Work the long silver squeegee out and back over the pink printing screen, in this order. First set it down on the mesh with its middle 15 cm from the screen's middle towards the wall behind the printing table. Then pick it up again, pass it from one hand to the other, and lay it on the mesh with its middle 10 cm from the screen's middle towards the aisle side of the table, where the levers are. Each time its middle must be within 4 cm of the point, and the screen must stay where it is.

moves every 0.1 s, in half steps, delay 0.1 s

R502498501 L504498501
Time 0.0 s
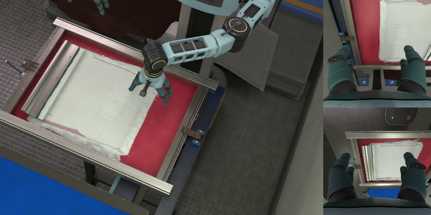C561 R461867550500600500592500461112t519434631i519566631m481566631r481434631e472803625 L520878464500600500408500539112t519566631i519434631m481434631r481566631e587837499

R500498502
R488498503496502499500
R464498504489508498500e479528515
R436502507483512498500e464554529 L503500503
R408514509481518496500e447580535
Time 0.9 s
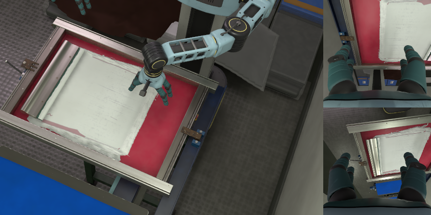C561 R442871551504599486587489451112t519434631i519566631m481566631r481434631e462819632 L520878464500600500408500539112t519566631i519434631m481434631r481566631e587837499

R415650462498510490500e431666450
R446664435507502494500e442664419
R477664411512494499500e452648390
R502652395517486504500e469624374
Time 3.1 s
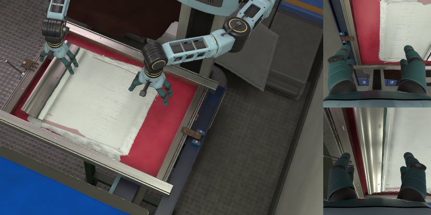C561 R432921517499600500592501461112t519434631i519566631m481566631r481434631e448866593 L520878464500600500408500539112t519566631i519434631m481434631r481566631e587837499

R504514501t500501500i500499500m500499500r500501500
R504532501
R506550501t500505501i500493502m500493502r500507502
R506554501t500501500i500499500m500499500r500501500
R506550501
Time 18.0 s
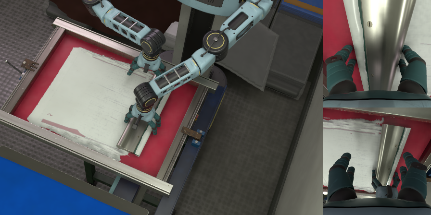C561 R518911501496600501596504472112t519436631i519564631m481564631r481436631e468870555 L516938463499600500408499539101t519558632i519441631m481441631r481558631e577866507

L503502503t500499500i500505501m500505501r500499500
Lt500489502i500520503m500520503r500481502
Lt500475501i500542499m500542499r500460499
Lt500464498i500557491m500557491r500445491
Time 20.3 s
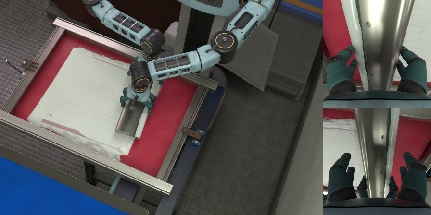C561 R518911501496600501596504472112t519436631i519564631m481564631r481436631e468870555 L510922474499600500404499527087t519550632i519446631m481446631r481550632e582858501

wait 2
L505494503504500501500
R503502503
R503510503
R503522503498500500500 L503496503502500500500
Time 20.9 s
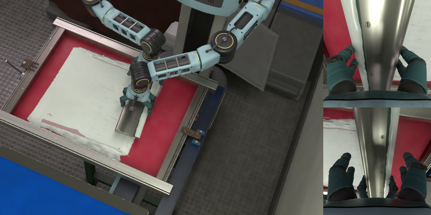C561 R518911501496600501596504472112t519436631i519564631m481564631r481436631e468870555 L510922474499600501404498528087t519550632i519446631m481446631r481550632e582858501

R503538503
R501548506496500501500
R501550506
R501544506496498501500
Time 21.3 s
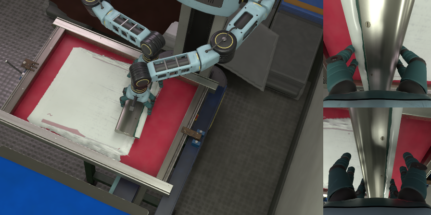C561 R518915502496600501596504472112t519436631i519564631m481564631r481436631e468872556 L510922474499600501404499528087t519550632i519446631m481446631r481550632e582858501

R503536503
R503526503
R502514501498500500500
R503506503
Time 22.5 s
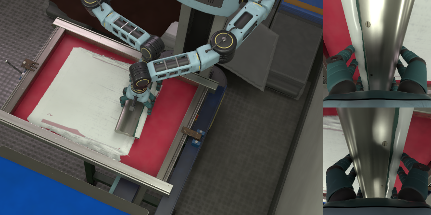C561 R518923502496600498596504473092t519446631i519554631m481554631r481446631e468875558 L510922474499600501404499528087t519550632i519446631m481446631r481550632e582858501

Rt500538497i500444490m500444490r500555491
Ri500445489
Ri500444489m500444489
Ri500445489
hold
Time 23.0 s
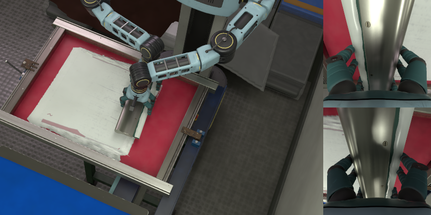C561 R518923502496600498596503472087t519449631i519552631m481552631r481449632e467875558 L510922474499600501404498528087t519550632i519446631m481446631r481550632e582858501

hold
L505498503498500500500t500483500i500530500m500529500r500472499
Lt500501500i500501500m500501500r500501500
Lt500502500i500498500m500498500r500502500
Lt500504500i500496500m500496500r500504500
Lt500511500i500490500m500490500r500510500
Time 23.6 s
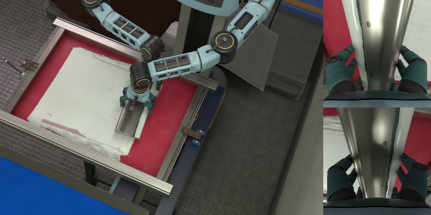C561 R518924502496600498596504473087t519450631i519552631m481553631r481449632e468875558 L510922474498600500404498528093t519553631i519443631m481444631r481553632e583858501

Lt500513500i500490500m500490500r500511500
Lt500508500i500495500m500495500r500508500
Lt500502500
Li500502500
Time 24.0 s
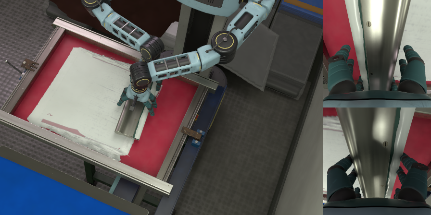C561 R518924502496600499596504473086t519450631i519553631m481553631r481449632e468875558 L510922474498600500404498528112t519565631i519434631m481434631r481563632e582858501

Lm500501500
L503492503
L502478501
L504458501
R502496501 L510436500
L529424491500502500500
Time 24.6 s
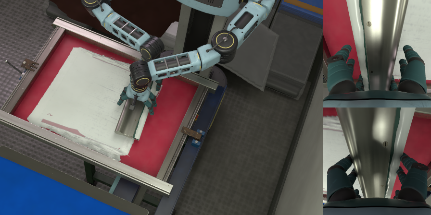C561 R518924502496600499596504473086t519450631i519553631m481553631r481449632e468875558 L510919474498600500404498528112t519564632i519436631m481436631r481564632e583857500

L559422478500506498500
L586434466500510498500
L607452457501514498500
L611470456501514498500
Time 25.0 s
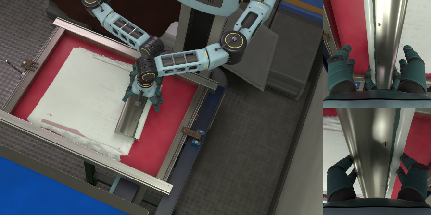C561 R518924502496600499596504473086t519450631i519553631m481553631r481449632e468875558 L516908471499600500405499530112t519564632i519436631m481436631r481564632e590851495

L603482458501512498500
L584488466500510498500
L562490477500508498500
L542494486
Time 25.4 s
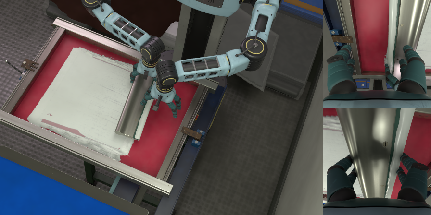C561 R518924502496600499596504473086t519450631i519553631m481553631r481449632e468875558 L533904464499600500407499537112t519564632i519436631m481436631r481564632e606849489

hold
hold
hold
hold
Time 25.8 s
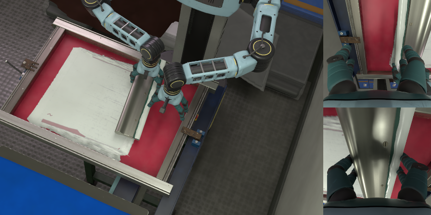C561 R518924502496600499596504473086t519450631i519553631m481553631r481449632e468875558 L537903462500600500408500539112t519564632i519436631m481436631r481564632e610849488

hold
R485496506
R467496510498502500500
R436498515498506500500
R412500520498508500500
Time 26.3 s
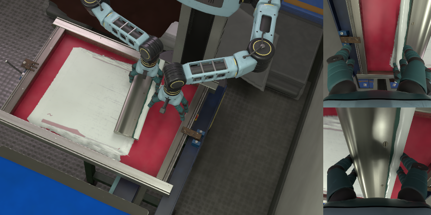C561 R516924502496600500596504473086t519450631i519553631m481553631r481449632e467875559 L538903462500600500408500539112t519564632i519436631m481436631r481564632e610849488

R389502526496510501500
R375502527497510503500
R368502531499510502500
R368502531499510502500
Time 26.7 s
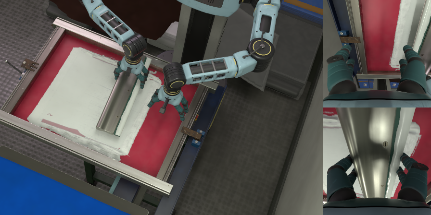C561 R500925505497600499595503468086t519450631i519553631m481553631r481449632e459874569 L538903462500600500408500539112t519564632i519436631m481436631r481564632e610849488

R371506530499510502500
R379512526497510503500
R395526524497508503500
R414538520499506502500
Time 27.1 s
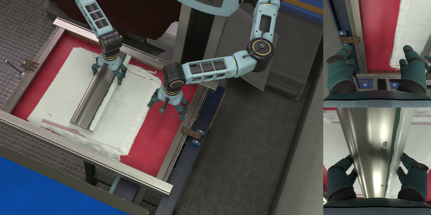C561 R479926509497600500593503463086t519450631i519553631m481553631r481449632e452871581 L537903462500600500408500539112t519564632i519436631m481436631r481564632e610849488

R438546516499504502500
R460546511
R477538507 L504498501
R488528503
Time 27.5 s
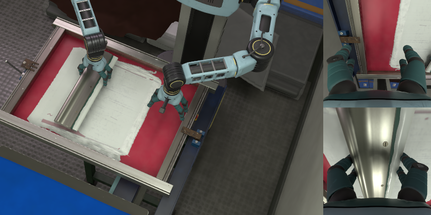C561 R466934512497600500592503461086t519450631i519553631m481553631r481449632e451871586 L537903462500600500408500539112t519564632i519436631m481436631r481564632e610849488

R497516503
hold
hold
hold
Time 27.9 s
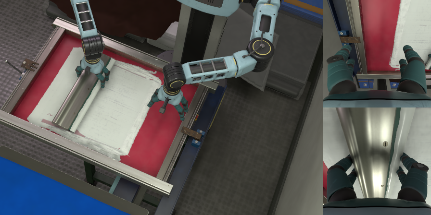C561 R465938512497600500592503461086t519450631i519553631m481553631r481449632e451872587 L537903462500600500408500539112t519564632i519436631m481436631r481564632e610849488

Rt500526499i500457495m500457495r500540496
Rt500509501i500485501m500485501r500514501
Rt500499500i500501500m500501500r500499500
Rt500497500i500503500m500503500r500497500
Rt500495500i500504500m500504500r500495500
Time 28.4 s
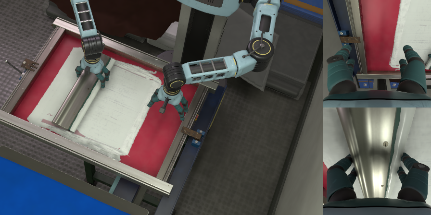C561 R464938512497600499592503460091t519448631i519555631m481555631r481447632e451873587 L537903462500600500408500539112t519564632i519436631m481436631r481564632e610849488

Rt500487500i500511500m500511500r500488500
Rt500487500i500512500r500488500
Rt500493500i500508500m500504500r500493500
Rt500499500i500504500
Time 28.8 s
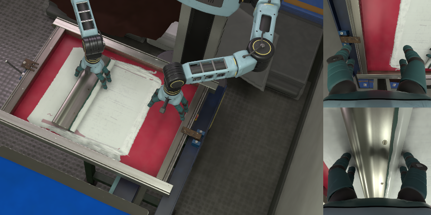C561 R465938512496600499592503460112t519434631i519567631m481566631r481436632e451872587 L538903462500600500408500539112t519564632i519436631m481436631r481564632e610849488

Rt500502500i500501500r500501500
R502496501
R502486501i500499500
R502472501r500500499
R502452501i500497500
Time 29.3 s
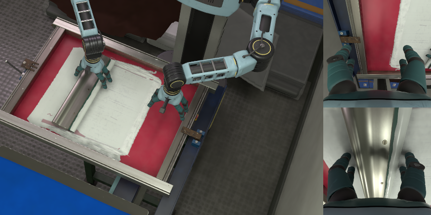C561 R465937512496600499592503460112t519436631i519568631m481564631r481436632e451872587 L538903462500600500408500539112t519564632i519436631m481436631r481564632e610849488

R502432501i500497500
R502410508i500497500
R500394516501500498500
R501388531
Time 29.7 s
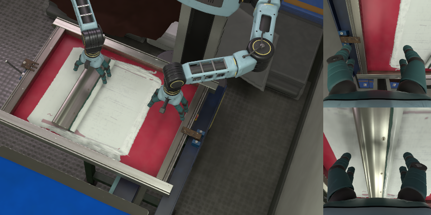C561 R464926513496600498592503460112t519436631i519564631m481564631r481436631e450869588 L538903462500600500408500539112t519564632i519436631m481436631r481564632e610849488

R500392543501500496500e486456530
R501406549503500495500
R499422548503500493500
R501442539
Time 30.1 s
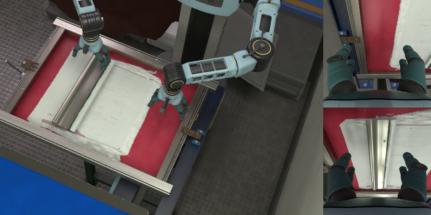C561 R464909519498600499592502461112t519436631i519564631m481564631r481436631e447863593 L538903462500600500408500539112t519564632i519436631m481436631r481564632e610849488

R500460529
R502476516
hold
hold
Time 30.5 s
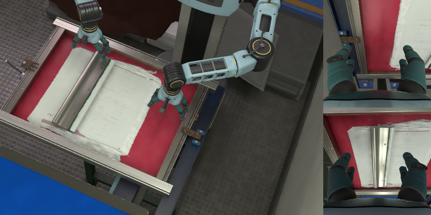C561 R464903523499600499592500461112t519436631i519564631m481564631r481436631e446860597 L537903462500600500408500539112t519564632i519436631m481436631r481564632e610849488

hold
hold
hold
hold
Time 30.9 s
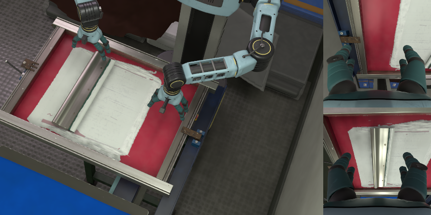C561 R464903523500600500592500461112t519436631i519564631m481564631r481436631e446860597 L537903462500600500408500539112t519564632i519436631m481436631r481564632e610849488

hold
hold
hold
hold
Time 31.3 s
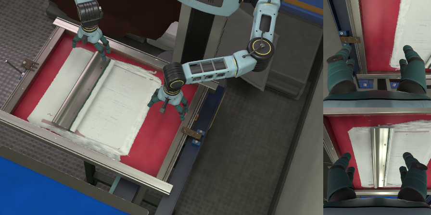C561 R464903523500600500592500460112t519436631i519564631m481564631r481436631e446860597 L537903462500600500408500539112t519564632i519436631m481436631r481564632e610849488

done
